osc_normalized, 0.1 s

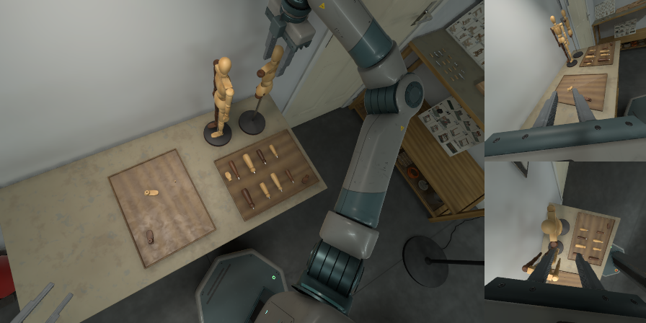R 480 -625 491, 2 -4 -100, -90 44 -4, 54. L 592 158 325, 14 -88 -45, -96 -1 -28, 38. Base. Camera 352 -104 1028, 7 -37 -93, -84 -53 14

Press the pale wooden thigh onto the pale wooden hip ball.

[-0.016, 0.072, -0.128, -0.007, 0.002, 0.158, 0.15, 0.003, -0.002, -0.001, 0.000, 0.000, 0.000, 0.41, 0.000, 0.000, 0.000]
